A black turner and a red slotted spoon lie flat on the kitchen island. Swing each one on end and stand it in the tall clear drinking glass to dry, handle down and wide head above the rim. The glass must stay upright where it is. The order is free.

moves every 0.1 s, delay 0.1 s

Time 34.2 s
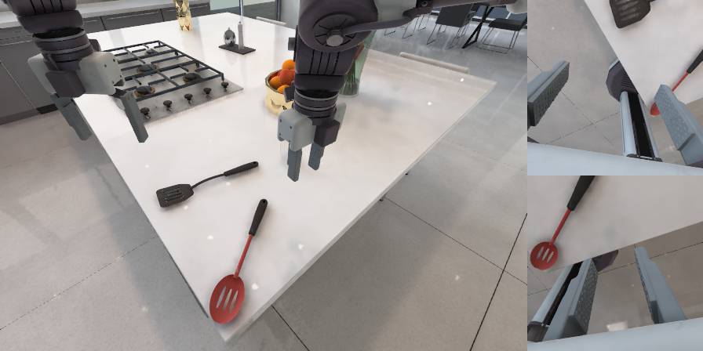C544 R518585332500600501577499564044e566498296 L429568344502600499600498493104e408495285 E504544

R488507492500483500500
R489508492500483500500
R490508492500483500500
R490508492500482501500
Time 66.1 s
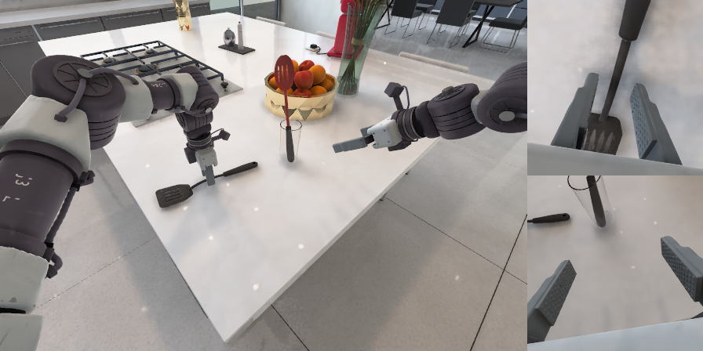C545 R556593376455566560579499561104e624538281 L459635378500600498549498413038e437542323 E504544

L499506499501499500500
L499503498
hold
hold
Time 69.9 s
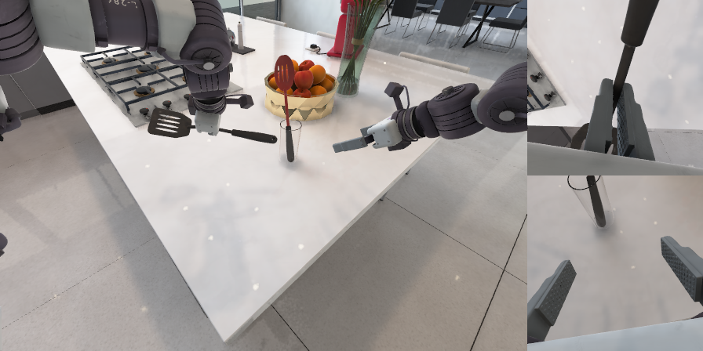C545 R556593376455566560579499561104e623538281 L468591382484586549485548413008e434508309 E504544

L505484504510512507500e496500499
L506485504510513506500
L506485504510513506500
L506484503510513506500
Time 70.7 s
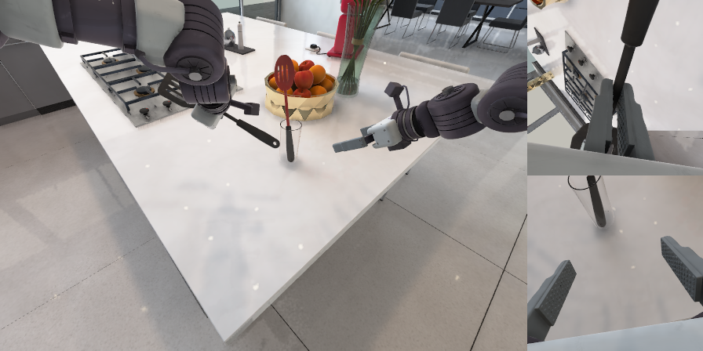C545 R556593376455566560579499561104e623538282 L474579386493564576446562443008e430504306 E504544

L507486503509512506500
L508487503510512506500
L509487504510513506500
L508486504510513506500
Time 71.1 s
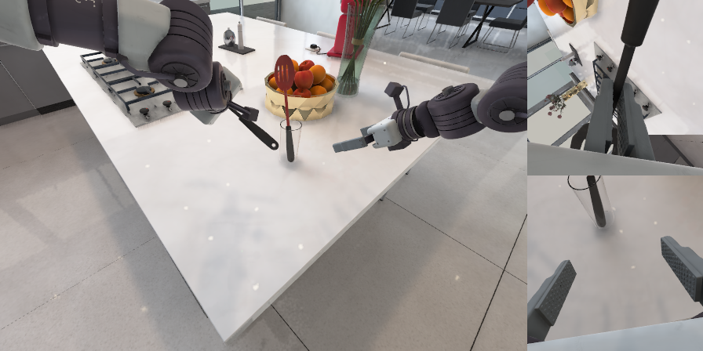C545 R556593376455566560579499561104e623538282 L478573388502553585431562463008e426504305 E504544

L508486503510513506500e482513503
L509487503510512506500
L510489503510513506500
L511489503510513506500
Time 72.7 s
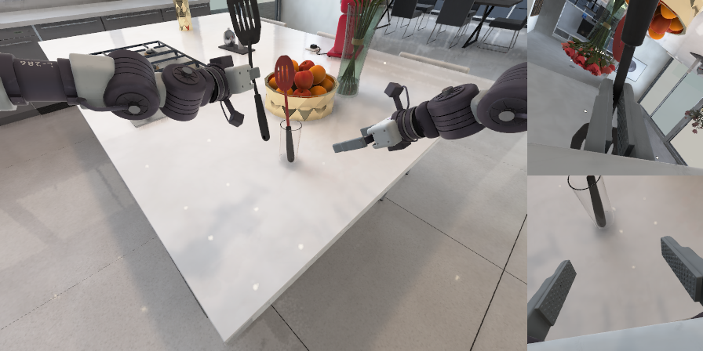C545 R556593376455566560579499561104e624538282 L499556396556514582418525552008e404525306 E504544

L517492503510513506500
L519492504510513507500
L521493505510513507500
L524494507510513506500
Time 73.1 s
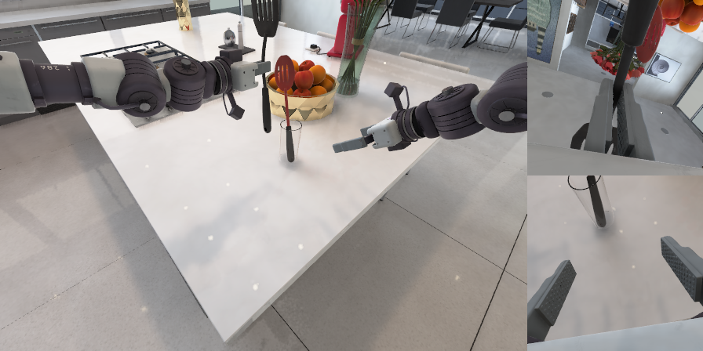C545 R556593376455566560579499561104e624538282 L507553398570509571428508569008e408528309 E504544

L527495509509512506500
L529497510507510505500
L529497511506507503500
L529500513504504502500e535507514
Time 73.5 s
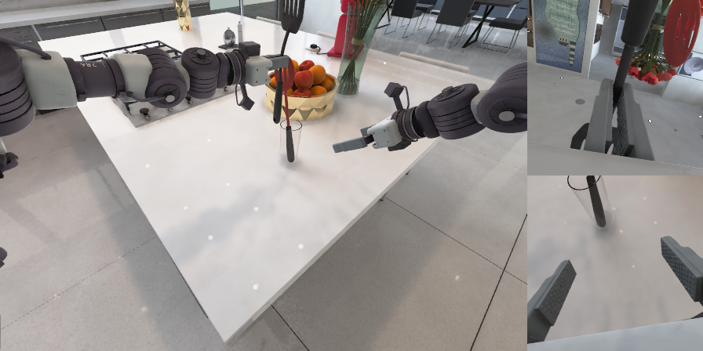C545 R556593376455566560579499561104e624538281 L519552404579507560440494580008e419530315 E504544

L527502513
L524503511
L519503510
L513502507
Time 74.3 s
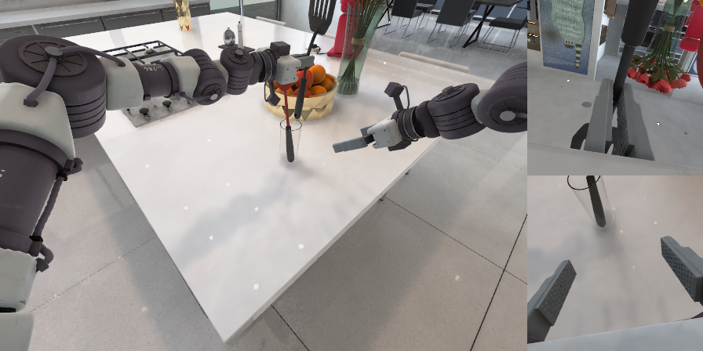C545 R556593375455566560579499561104e623537281 L533554411580507560441492580008e435534321 E504544

hold
hold
L499502499
L499505499500501500500
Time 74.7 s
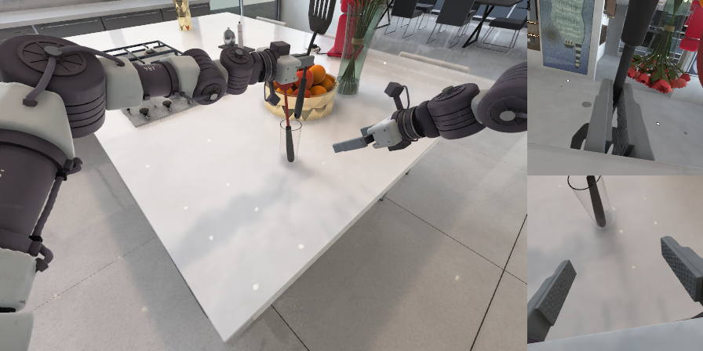C545 R556593376455566560579499561104e624538281 L533555411580507560441492580008e435535321 E504544

L498508499
L498510499501501500500
L498512498501502500500
L498514498500503500500
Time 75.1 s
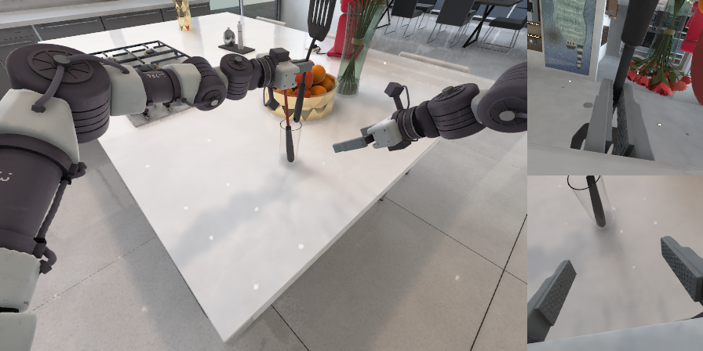C545 R556593376455566560579499561104e624538281 L533559411581507558442492581008e435538322 E504544

L498515498500503500500
L499514498501503500500
L500515497501503500500
L500514497501503500500
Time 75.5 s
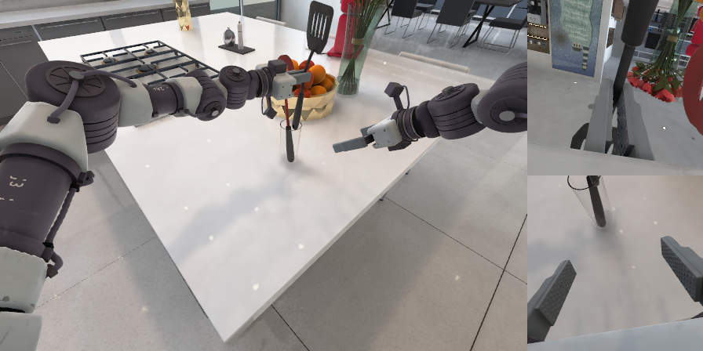C545 R556593375455566560579499561104e624538281 L533566411584507554446491584008e435543323 E504544

L499515498500503500500
L499514498500503500500
L498513498
L498512499501501500500
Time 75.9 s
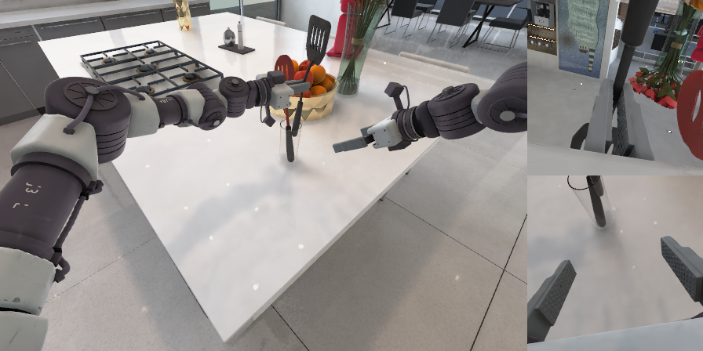C545 R556593375455566560579499561104e624538281 L533573411586507551450491586008e436549323 E504544

L498509499
L499506498
hold
L499500498
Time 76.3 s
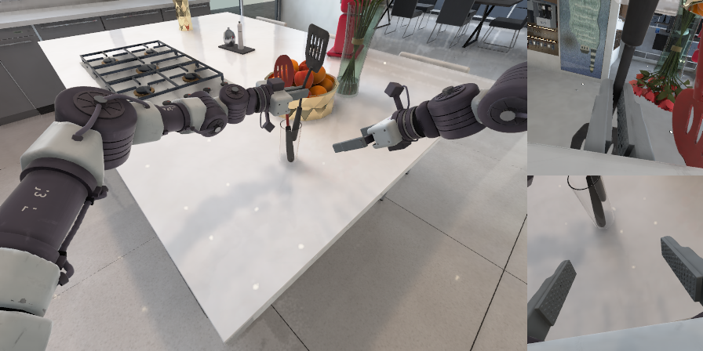C545 R556593375455566560579499561104e624538281 L533576411586507551450490586008e437551323 E504544

hold
hold
L499500498
L499503498
L499506498
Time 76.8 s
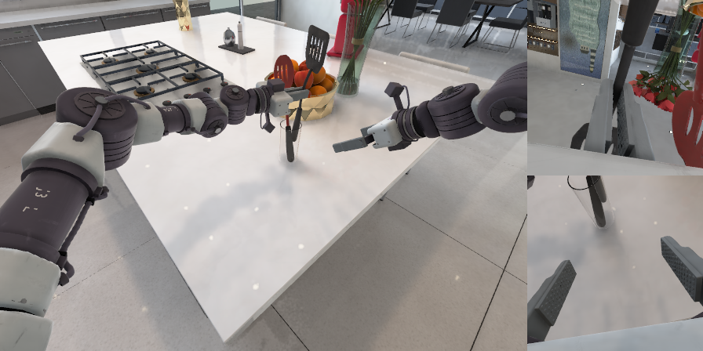C545 R556593375455566560579499561104e624538281 L533577411586507551450490586008e437552324 E504544

L499508498501500501500
L500509497
L500510496502500502500
L500511495502500502500
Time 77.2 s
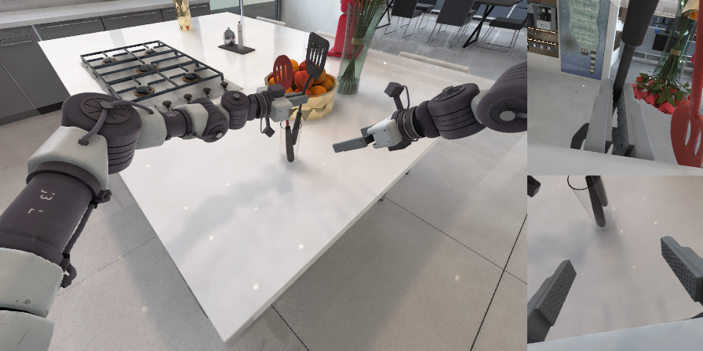C545 R556593375455566560579499561104e624538281 L533581411586508551450488586008e437554324 E504544

L500511495502500502500
L501511496502500502500
L501511496503499503500
L501512497503499503500
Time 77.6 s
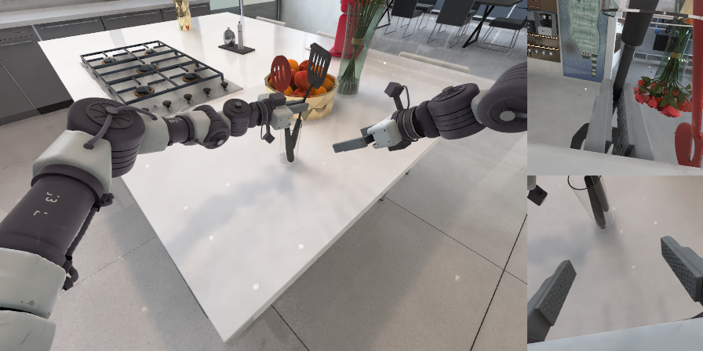C545 R556593375455566560579499561104e624538281 L534587410585509552450483585008e438556324 E504544

L501511497502500502500
L500510497501500501500
L498508497501500501500
L497506497
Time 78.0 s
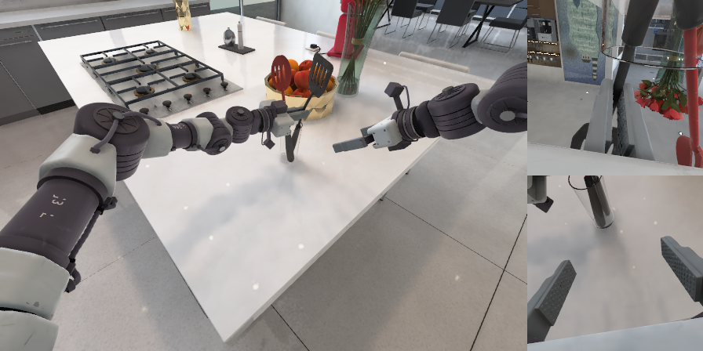C545 R556593375455566560579499561104e624538281 L534592409585510552451480585008e439558324 E504544

L497504498
hold
hold
hold
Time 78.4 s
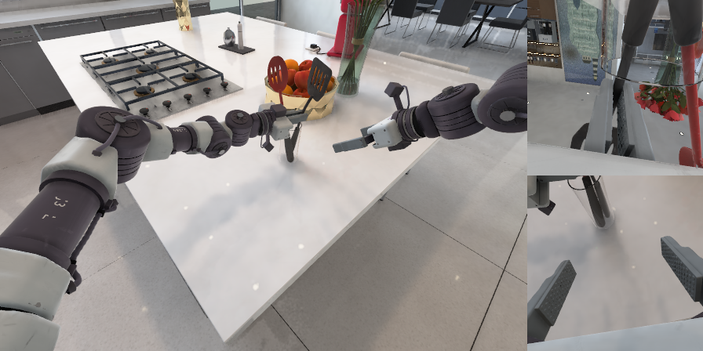C545 R556593375455566560579499561104e624538281 L534593409585511552451479585008e439559324 E504544

hold
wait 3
L498498498501500500536
hold
L498499499500500500500
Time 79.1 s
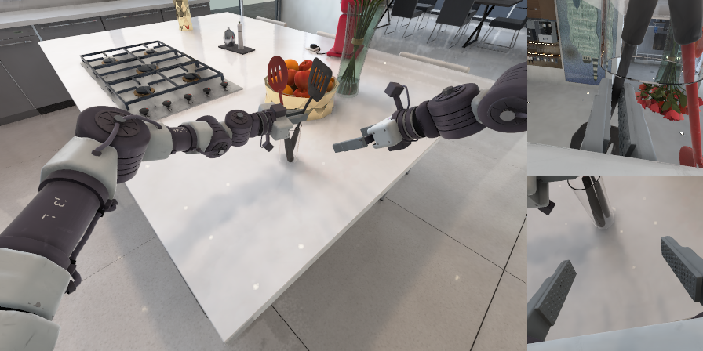C545 R556593376455566560579499561104e624538281 L534593409585510552451479584017e438559324 E504544

L499499499
hold
L499499498
hold
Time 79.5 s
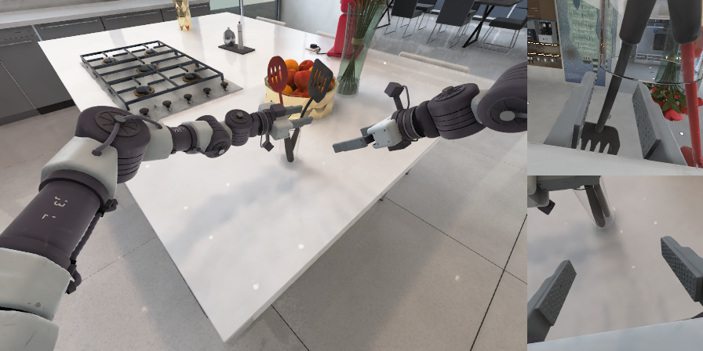C545 R556593376455566560579499561104e623538281 L534593409585511552451479585044e439559324 E504544

hold
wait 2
L495498496
L491498493
L485497491
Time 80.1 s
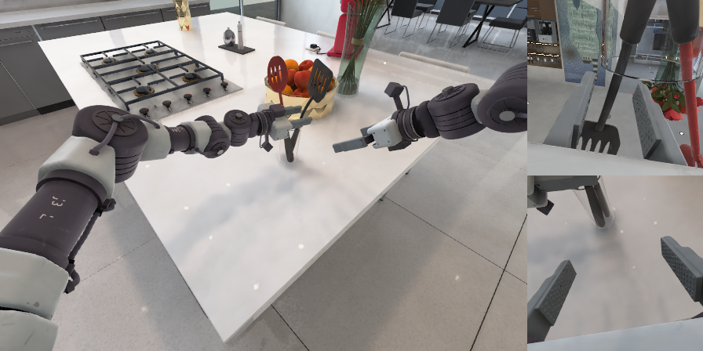C545 R556593375455566560579499561104e623538281 L532593408585511552451479584044e436558323 E504544

L481497489
L477496486
L474496483e469500493
L474494482e468501491
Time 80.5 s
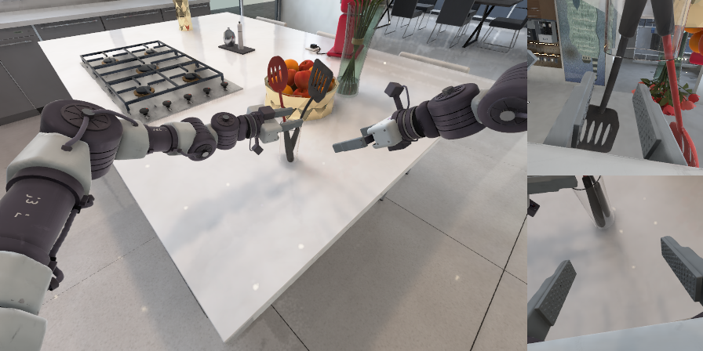C545 R556593376455566560579499561104e623538281 L523592403585511552450479584044e425555321 E504544

L474494481e471498492
Re497497503 L475493482e475493491
L475494481
L476494480
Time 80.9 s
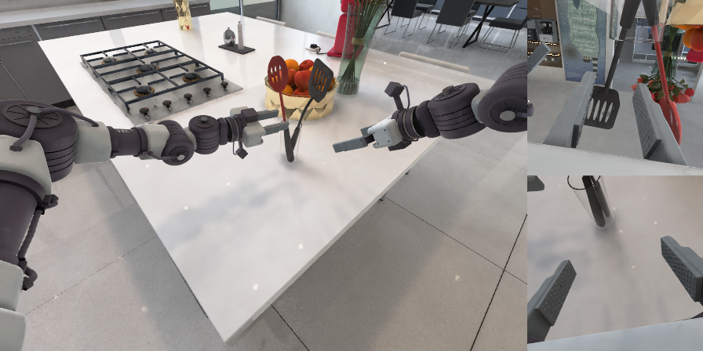C545 R556593376455566560579499561104e624537281 L513589395585510552450479584044e412552317 E504544

L476494480
L479494482e476502487
L483494485
L487495489
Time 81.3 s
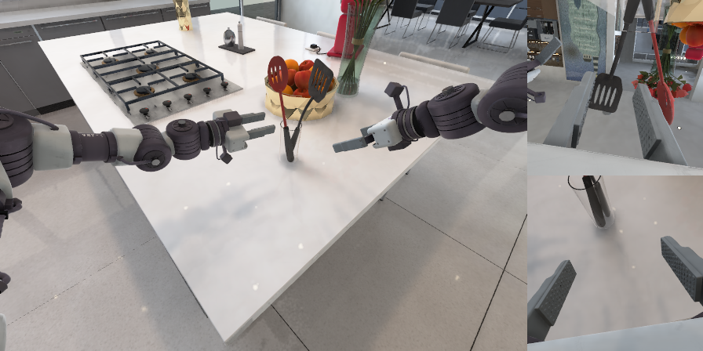C545 R556592376455566560579499561104e624537281 L504587388585511552450479584044e402551311 E504544

L491496493
L495498496
hold
hold
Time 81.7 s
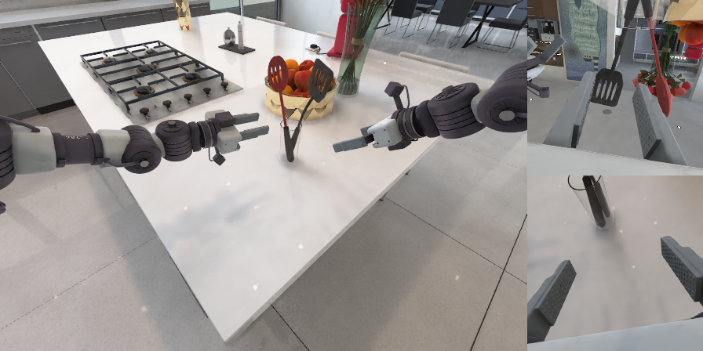C545 R556592376455566560579499561104e624537281 L502586386585510552451479584044e399551309 E504544

hold
hold
hold
L501500499
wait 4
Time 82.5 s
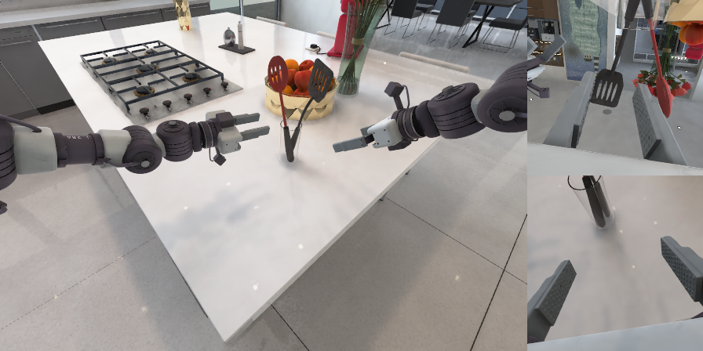C545 R556592376455566560579499561104e624537281 L502586386585510552451479585044e399551309 E504544

hold
hold
hold
hold
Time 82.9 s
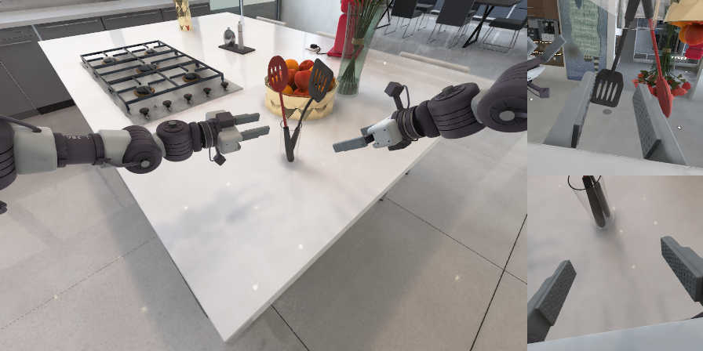C545 R556592376455566560579499561104e624537281 L502586386585510552451479584044e399551309 E504544

hold
hold
hold
hold
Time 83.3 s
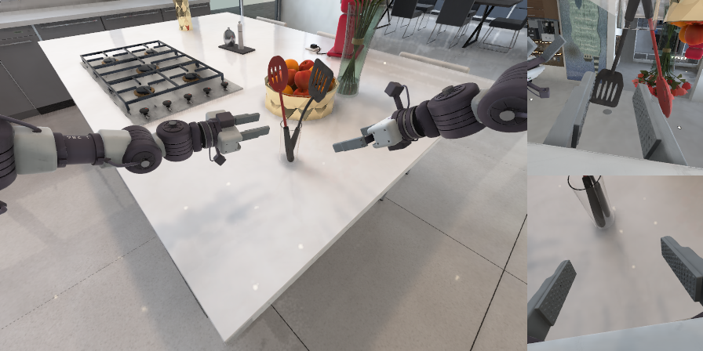C545 R556592376455566560579499561104e624537281 L502586386585510552451479584044e399551309 E504544

done
